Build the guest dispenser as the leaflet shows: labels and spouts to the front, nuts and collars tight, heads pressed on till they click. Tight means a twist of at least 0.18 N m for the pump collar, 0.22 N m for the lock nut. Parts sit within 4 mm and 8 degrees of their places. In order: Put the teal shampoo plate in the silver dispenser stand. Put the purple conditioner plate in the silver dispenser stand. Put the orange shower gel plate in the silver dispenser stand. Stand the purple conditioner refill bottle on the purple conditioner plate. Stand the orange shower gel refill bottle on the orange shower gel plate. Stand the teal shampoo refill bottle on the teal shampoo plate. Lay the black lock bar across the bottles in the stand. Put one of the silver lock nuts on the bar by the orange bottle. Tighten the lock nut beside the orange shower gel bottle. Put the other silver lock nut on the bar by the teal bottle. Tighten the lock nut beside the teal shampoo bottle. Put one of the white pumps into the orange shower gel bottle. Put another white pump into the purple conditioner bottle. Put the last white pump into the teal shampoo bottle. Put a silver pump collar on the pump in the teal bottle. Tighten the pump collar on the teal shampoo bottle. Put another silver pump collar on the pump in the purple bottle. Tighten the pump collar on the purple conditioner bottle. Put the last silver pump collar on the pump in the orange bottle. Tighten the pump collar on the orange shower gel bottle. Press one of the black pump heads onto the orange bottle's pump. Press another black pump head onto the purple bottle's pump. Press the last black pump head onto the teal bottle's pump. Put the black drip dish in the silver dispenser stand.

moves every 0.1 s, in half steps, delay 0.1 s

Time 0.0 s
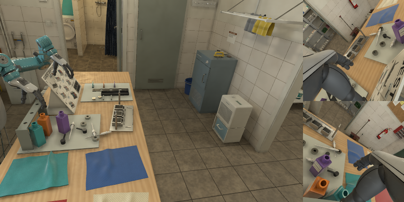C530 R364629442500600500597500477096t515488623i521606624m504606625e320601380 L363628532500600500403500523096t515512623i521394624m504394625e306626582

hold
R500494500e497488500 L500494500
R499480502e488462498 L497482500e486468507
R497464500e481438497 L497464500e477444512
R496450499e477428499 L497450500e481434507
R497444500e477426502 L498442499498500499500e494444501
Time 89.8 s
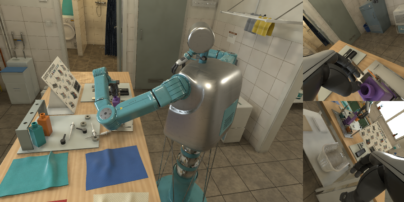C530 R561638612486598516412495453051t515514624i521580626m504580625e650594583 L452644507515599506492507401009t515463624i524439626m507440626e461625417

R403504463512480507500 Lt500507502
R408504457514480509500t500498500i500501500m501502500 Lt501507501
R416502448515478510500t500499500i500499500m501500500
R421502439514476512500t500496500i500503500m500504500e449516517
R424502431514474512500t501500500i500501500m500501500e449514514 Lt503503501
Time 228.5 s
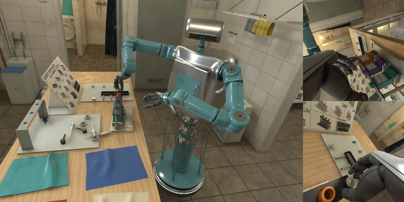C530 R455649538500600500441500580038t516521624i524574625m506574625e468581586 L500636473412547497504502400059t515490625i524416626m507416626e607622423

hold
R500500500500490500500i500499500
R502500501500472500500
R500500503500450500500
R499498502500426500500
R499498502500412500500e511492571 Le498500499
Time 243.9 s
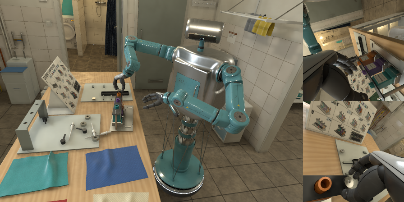C530 R455649539500600500416500554036t515521624i524572625m507572625e468583594 L500636473412547497504502400059t515490625i524416626m507416626e607622423

R502500501500414500500e518502578
R502502501500412500500e525512586
R498500499500412500500e532516589
R500500500500412500500e536520588
R502500501498412499500e540522580
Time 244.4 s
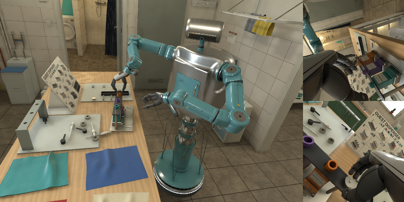C530 R455649539500600501402500478036t515521624i524572625m507572625e473583613 L500636473412547497504502400059t515490625i524416626m507416626e607622423

R500498500498412499500
R498500499498412499500
R498502499498412499500
R497500500498416499500
R497498500498418499500
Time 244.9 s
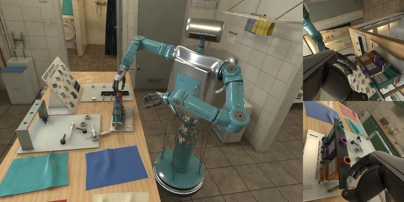C530 R455649539500600501448501415036t515521624i524572625m507572625e482588629 L500636473412547497504502400059t515490625i524416626m507416626e607622423

R497500500500420500500
R497500500499420502500
R500500500499418502500
R500500500498414499500
R500500500498410499500
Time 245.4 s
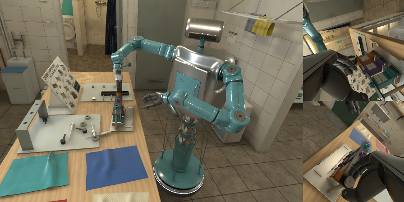C530 R454649539499600500519501402036t515521624i524572625m507572625e479588625 L500636473412547497504502400059t515490625i524416626m507416626e607622423

R501500498500410500500
R501500498500422500500
R501500498500440500500e477494444
R500500500500464500500
R500500500502484501500
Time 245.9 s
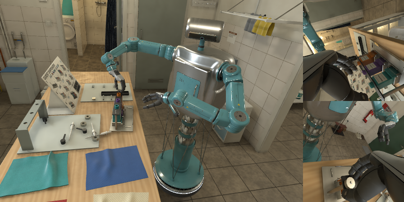C530 R455649539500600499576499435036t515521624i524572625m507572625e472588610 L500636473412547497504502400059t515490625i524416626m507416626e607622423

R500500500
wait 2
Rt500503500i500498500m500497500
Rt500505500i500496500m500495500
Rm500495500
Rt500504500i500496500m500495500
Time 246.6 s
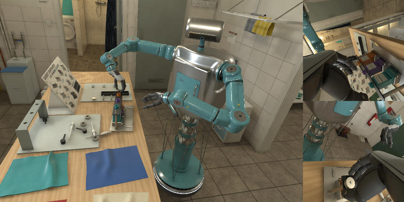C530 R455649539500600500578500438031t515524624i524570625m507570625e471587608 L500636473412547497504502400059t515490625i524416626m507416626e607622423

Rt500504500i500496500m500495500
Rm500495500
Rt500504500i500496500m500499500
Rt500504500i500496500
Rt500499500m500501499
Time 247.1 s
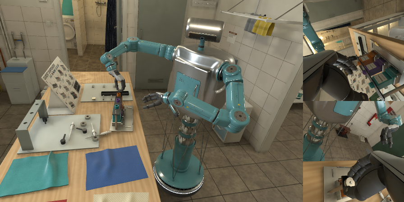C530 R455649539500600500578500438021t515529624i524565625m507564626e471587608 L500636473412547497504502400059t515490625i524416626m507416626e607622423

Ri500496501
Rt500507498i500498499m500496498
Rt502518495i499493498m499490497
Rt502522493i498492496m499489496
hold
R500500500500506500500i498492497m500489496
R500500500500514500500i499491497
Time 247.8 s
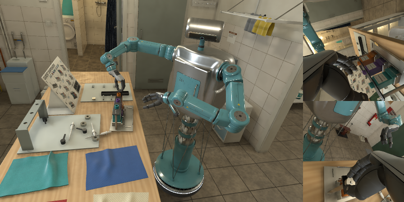C530 R455649539500600500578500438016t515532624i523561625m506564625e471587608 L500636473412547497504502400059t515490625i524416626m507416626e607622423

R501500498500526500500t502520493
R501500498500536500500t502521493
R501500498500540500500m499488495
R501500498500542500500t502522492
R501500498498544499500t502523492
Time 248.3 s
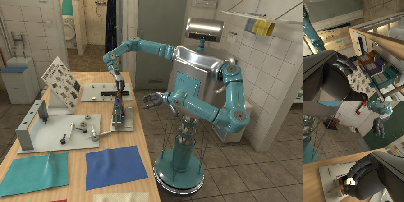C530 R455649539500600500561501421016t515531624i524561625m507564625e473588615 L500636473412547497504502400059t515490625i524416626m507416626e607622423

R500500500498544499500t502523491i498491497
R500500500500542500500t502524491m499487495
R500500500500542500500
R500500500500538500500
R499500502500528500500t503525490i498490496m499486494
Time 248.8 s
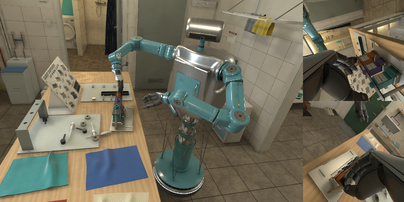C530 R455649539500600500526500403016t515532624i524561625m506564625e478588623 L500636473412547497504502400059t515490625i524416626m507416626e607622423

R499498502500518500500
Rt503526490i498489496m499485494
hold
hold
R497498500500510500500
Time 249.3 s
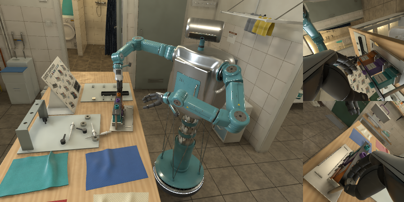C530 R455649539500600500511500401015t515532624i524561625m506564625e479589626 L500636473412547497504502400059t515490625i524416626m507416626e607622423

R497498500500520500500
R499498502499532502500
R499498502499540502500
R497500500500538500500
R496500502500530500500
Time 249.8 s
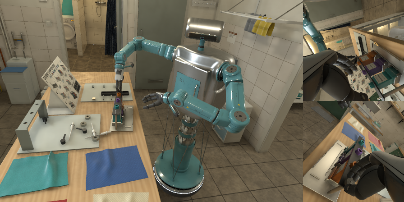C530 R455649539500600500490500400015t515533624i524561625m506565625e481589629 L500636473412547497504502400059t515490625i524416626m507416626e607622423

R496498502500516500500
Rm499484493
hold
hold
R496500502502510501500
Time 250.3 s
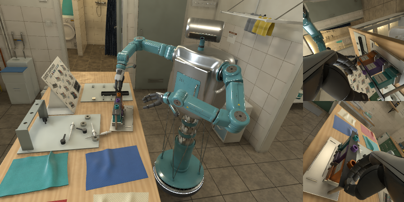C530 R455649538500600500477500403015t515533624i524561625m505564625e482589630 L500636473412547497504502400059t515490625i524416626m507416626e607622423

R496500502502522501500
R496500502500534500500
R495500503500542500500
R495500503500538500500
R493500505500528500500
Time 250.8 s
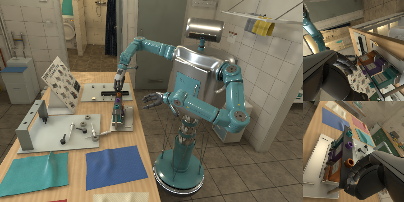C530 R455649538500600500457500410015t515533624i524561625m505564625e483590630 L500636473412547497504502400059t515490625i524416626m507416626e607622423

R493500505502516501500
R493500505502508501500
hold
hold
R496500505503510500500i498490497m501483492
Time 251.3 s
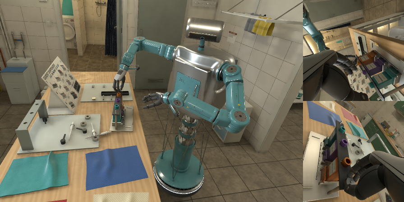C530 R455649538500600499445499416015t514533624i524561625m505564625e482590630 L500636473412547497504502400059t515490625i524416626m507416626e607622423

R496500505503520500500
R496500505500530500500
R497500503500538500500
R497500503502544501500
R497500503502544501500
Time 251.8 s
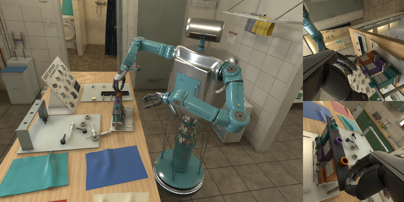C530 R455649538500600499430499429015t513533624i525562625m507565625e481590628 L500636473412547497504502400059t515490625i524416626m507416626e607622423

R497500503503544500500
R496500505501546498500e480490468
R498500506500546500500t509525490i497489496e481488466
R498500506502544501500
R499506507503536500500t508523491i497489496m498486494
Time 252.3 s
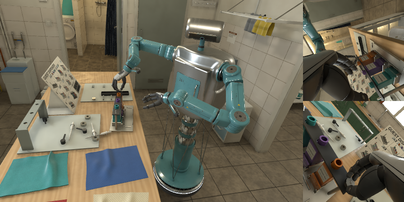C530 R455648538500600499408499461011t510535623i525560625m508564625e477588621 L500636473412547497504502400059t515490625i524416626m507416626e607622423

R502510504504526498500t506521491m498487495
R502510504503514497500
R501510506503506497500i498491497
hold
hold
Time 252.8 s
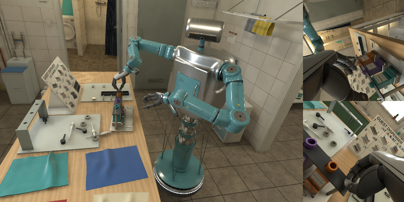C530 R454648538499600499402499479006t510538622i524557624m507561624e474587617 L500636473412547497504502400059t515490625i524416626m507416626e607622423

hold
R503506505t508519492i498493497m499489495
R502504504t507509497i499498499m499494498
R502504504t506492502i500509501m500505500
Rt505485503i501513502m500510501
Rt505482502i501515501m501512501
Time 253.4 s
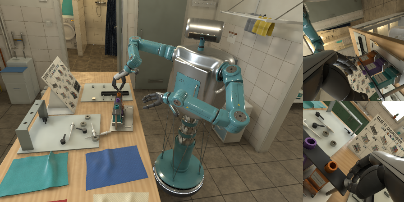C530 R454648538500600499402499480007t511538622i523559624m506561624e474587616 L500636473412547497504502400059t515490625i524416626m507416626e607622423

R502504501t503482502i500509501m500507501
Rt501492500i500503500m500502500
Rt500499500i500499500
Rt499503500
hold
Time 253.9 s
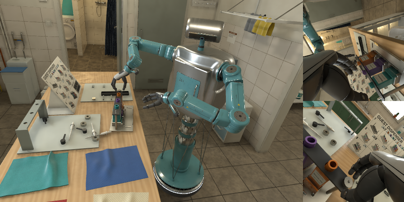C530 R455648539500600500402500480037t516520624i524572626m506571625e474587616 L500636473412547497504502400059t515490625i524416626m507416626e607622423

hold
hold
hold
R500504500
R501506498
R501508498
